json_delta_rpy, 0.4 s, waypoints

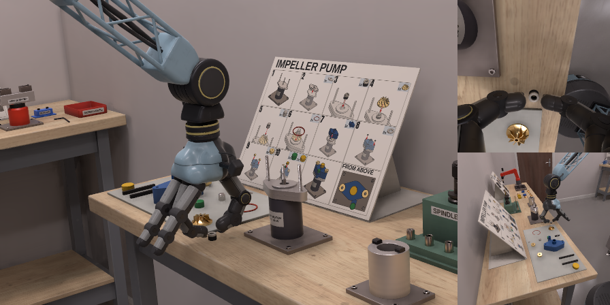R 563 -391 864, 0 0 -100, -96 -27 0, 20, tips 0 -23 158, 30 125 157, 0 20 160, -30 122 159. Base. Camera 226 -1652 1334, 28 93 -24, 95 -31 -8

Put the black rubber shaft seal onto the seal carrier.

{"arm": {"position": {"x": 0.0, "y": 0.0, "z": 0.2}, "grip": 0.05, "thumb": {"thumb_x": 0.0, "thumb_y": 6.5, "thumb_z": 0.0}, "index": {"index_x": 0.0, "index_y": 0.9, "index_z": -0.6}, "middle": {"middle_x": 0.0, "middle_y": -6.0, "middle_z": 0.0}, "ring": {"ring_x": 0.0, "ring_y": 2.0, "ring_z": -2.0}}}
